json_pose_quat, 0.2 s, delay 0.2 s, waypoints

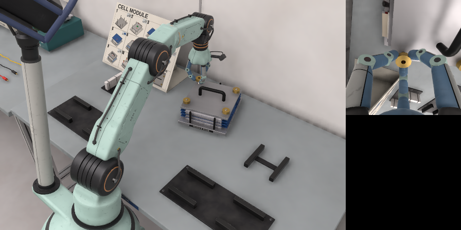R 591 97 107, 0 0 -100, -100 6 0, 23, tips 0 -19 146, 16 10 146, -18 11 146. Base. Camera -404 -634 991, 56 50 -66, 65 -76 -2
{"arm": {"position": [0.591, 0.097, 0.107], "rotation": [0.001, 0.685, -0.729, -0.001], "gripper": 0.023, "thumb": [0.000, -0.019, 0.146], "index": [0.016, 0.010, 0.146], "middle": [-0.018, 0.011, 0.146]}, "base": [0.000, 0.000, 0.000]}

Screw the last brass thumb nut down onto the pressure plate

{"arm": {"position": [0.590, 0.097, 0.095], "rotation": [0.001, 0.675, -0.738, -0.001], "gripper": 0.008, "thumb": [0.000, -0.010, 0.142], "index": [0.004, 0.004, 0.141], "middle": [-0.004, 0.004, 0.138]}}
